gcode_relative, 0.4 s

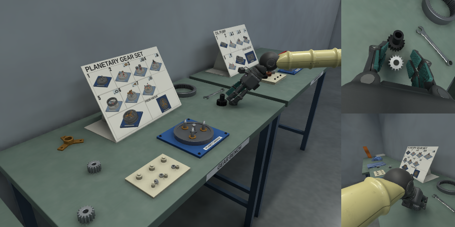R 749 -489 39, 55 31 -78, 48 -88 -1, 58. Base. Camera 292 634 530, 53 -72 -44, -81 -59 0

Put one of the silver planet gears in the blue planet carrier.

G91 G1 X0.4 Y-0.7 Z0.0 A-0.4 B-0.2 C0.0 S18.4
